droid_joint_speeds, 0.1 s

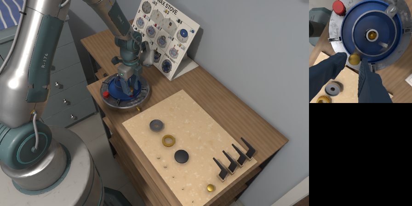R joints -15 37 117 -1 26 96, 495 122 105, 0 -1 -100, 98 17 0, 31. Torso joints 247. Camera 70 -460 893, 43 45 -78, 72 -69 -1

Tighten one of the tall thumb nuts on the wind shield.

[0.00, 0.05, 0.00, 0.00, -0.05, 0.00, 0.66, 0.000]
